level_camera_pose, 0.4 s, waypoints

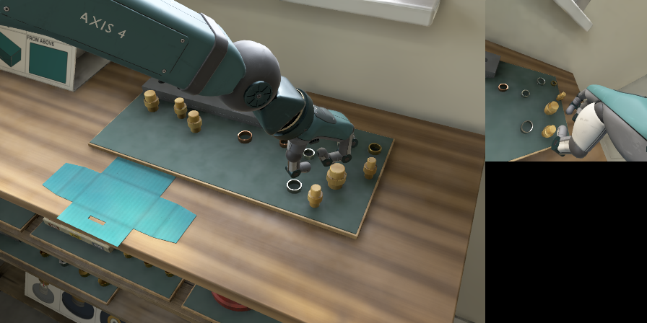R 88 494 470, -1 100 0, 93 1 36, 15, tips 17 25 106, 18 68 107, 6 44 74. Camera 584, -4 71 71, 100 5 0
R522624368499600500593501536015t500500500i500500500m500500500

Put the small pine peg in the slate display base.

R522636366500600500594500535015m500500499
